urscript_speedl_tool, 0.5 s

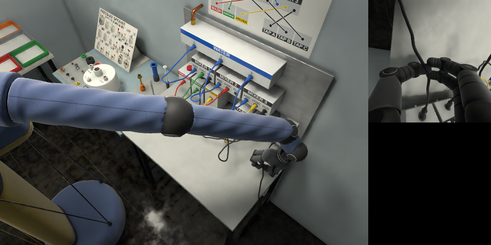R 276 1100 567, -31 91 27, -81 -40 44, 0, tips 0 -8 157, 15 3 159, -15 3 159. Base. Camera 1961, -5 80 60, 100 6 0

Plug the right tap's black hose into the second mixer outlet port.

speedl(in_tool([0.019, 0.005, -0.013, -0.02, 0.01, 0.00]), a=5)
rq_move(255)
set_thumb([0.000, 0.000, 0.000])
set_index([0.000, 0.000, 0.000])
set_middle([0.000, 0.000, 0.000])
set_base([0.000, 0.000, 0.000])
